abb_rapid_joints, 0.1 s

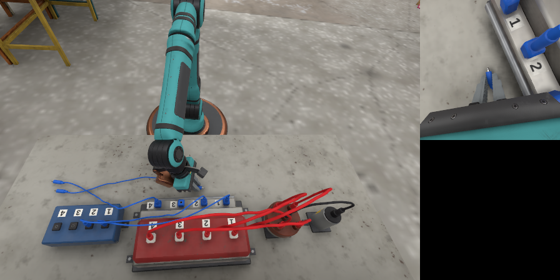R joints 30 3 112 28 66 82, 629 -220 16, 24 35 -91, 83 -56 0, 12. Base. Camera 892 -355 720, -50 32 -81, 44 89 8
MoveAbsJ [30.1,3.0,112.0,27.8,65.7,81.8], vmax, fine, tool0;
g_MoveTo 11.8;
Set_base [0.0,0.0,0.0];

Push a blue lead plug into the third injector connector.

g_MoveTo 0.0;
Set_base [0.2,0.0,0.0];
